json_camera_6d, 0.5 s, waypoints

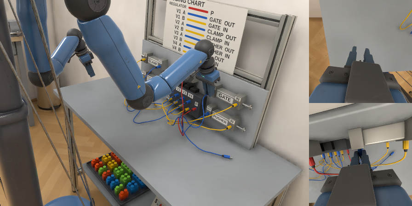R 241 -48 1159, 23 71 67, 64 41 -65, 11. L -349 -165 1453, 23 76 60, 48 45 -75, 25. Base. Camera 702, 8 -88 -48
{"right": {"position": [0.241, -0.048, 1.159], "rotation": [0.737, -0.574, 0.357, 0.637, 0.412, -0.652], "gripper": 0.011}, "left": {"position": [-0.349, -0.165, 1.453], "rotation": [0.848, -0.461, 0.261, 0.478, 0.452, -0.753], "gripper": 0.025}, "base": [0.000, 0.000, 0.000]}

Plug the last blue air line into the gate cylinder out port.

{"right": {"position": [0.242, -0.049, 1.159], "rotation": [0.736, -0.575, 0.357, 0.637, 0.412, -0.651], "gripper": 0.025}, "left": {"position": [-0.350, -0.165, 1.453], "rotation": [0.848, -0.461, 0.261, 0.478, 0.452, -0.753], "gripper": 0.025}, "base": [0.000, 0.000, 0.000]}
